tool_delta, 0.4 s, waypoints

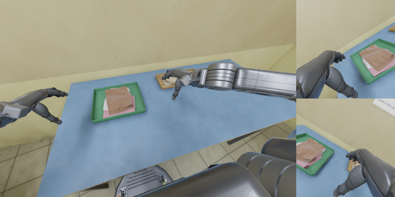R 105 335 358, -29 94 16, -34 -26 90, 96, tips 15 -12 123, 21 106 124, 4 106 126, -13 107 122, -28 102 103. L -340 334 235, 16 94 29, 18 26 -95, 96, tips 16 12 123, 21 -105 124, 4 -106 125, -12 -107 122, -28 -103 103. Base. Camera 557, 1 76 65, 100 -2 0

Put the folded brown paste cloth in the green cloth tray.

R500501501t500500500i500500500m500500500r500500500l500500500 L499499500t500500500i500500500m500500500r500500500l500498499 B500500500
